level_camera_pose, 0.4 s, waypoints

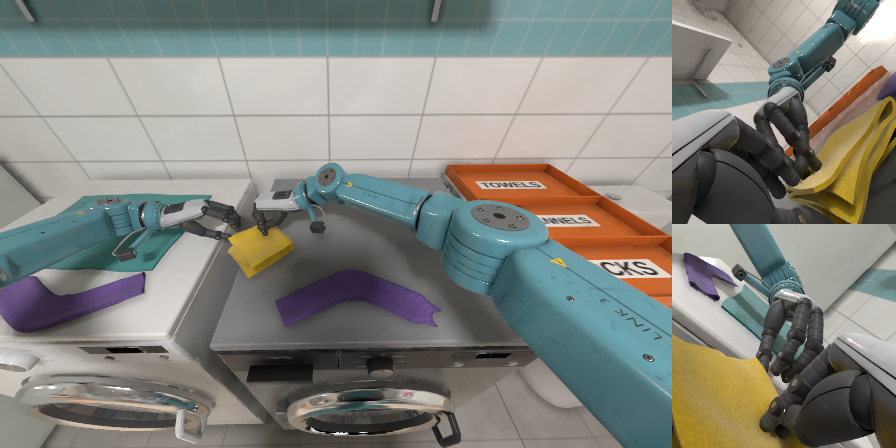R -176 368 413, -40 91 6, -90 -41 15, 0, tips 14 59 117, 21 42 123, 4 48 125. L -256 364 405, 65 74 17, -72 67 -19, 21, tips 15 -29 124, 21 -65 125, 4 -65 125. Base. Head 0 40. Camera 395, 0 65 76, 100 0 0
R456592353460591506410459515000t500500500i500500500m500500500 L436591351565574517428567481021t500500500i500500500m500500500 B500500500 E500500

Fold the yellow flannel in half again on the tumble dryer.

Rt505513492i497485491m501489494 L434591352565574517428567481021 E501500
